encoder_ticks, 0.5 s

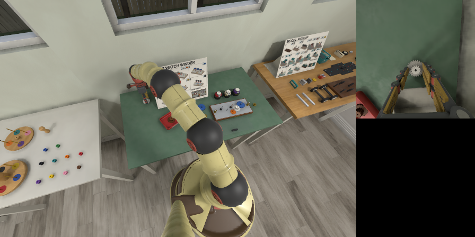R joints -30 50 21 54 0 54 112, 693 382 30, 0 0 -100, 99 14 0, 42. Torso joints 254. Base. Camera 45 191 886, 47 -5 -88, -9 -100 0
1708,2622,2287,2661,2049,2668,3317,42,254,0,0,2048

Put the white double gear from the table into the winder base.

1708,2623,2287,2660,2049,2668,3317,20,254,0,0,2048
